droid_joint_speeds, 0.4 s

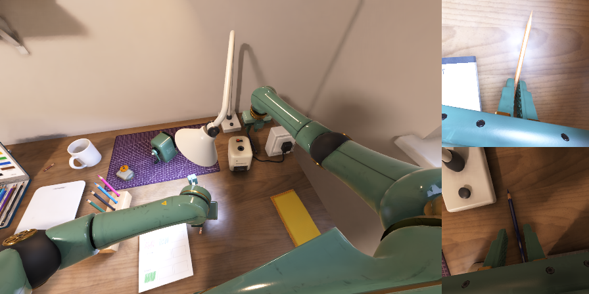R joints 52 28 -32 52 63 -89 42, 618 -377 59, 24 -4 -97, -17 -98 0, 26. L joints 57 7 -97 94 64 -93 100, 359 -50 16, 22 -9 -97, -39 -92 0, 6. Torso joints 345. Base. Head -22 50. Camera 135 -29 627, 59 -24 -77, -38 -93 0

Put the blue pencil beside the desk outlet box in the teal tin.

[0.02, -0.14, -0.06, -0.41, -0.16, 0.40, -0.26, 0.76, 0.00, 0.00, 0.00, 0.00, 0.00, 0.00, 0.00, 1.00, 0.000, 0.000, 0.000, 0.000, 0.00, 0.00]
